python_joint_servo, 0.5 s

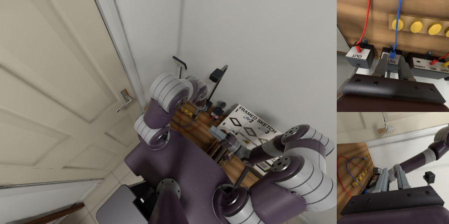R joints 5 53 42 98 -95 -89 76, 314 10 270, 0 100 0, 0 0 100, 24. L joints -5 33 84 44 14 -6 -10, 495 160 87, 43 -1 -90, 1 100 -1, 32. Torso joints 856. Base. Camera -11 42 931, 33 30 -90, 67 -74 0
right.servo_j([0.095, 0.933, 0.740, 1.706, -1.659, -1.548, 1.332])
right.gripper.move(0.024)
left.servo_j([-0.080, 0.569, 1.458, 0.766, 0.240, -0.101, -0.177])
left.gripper.move(0.032)
torso.move(0.856)
base.move(0.000, 0.000, 0.000)

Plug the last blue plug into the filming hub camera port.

left.servo_j([-0.069, 0.535, 1.358, 1.011, 0.512, -0.220, -0.268])
left.gripper.move(0.035)
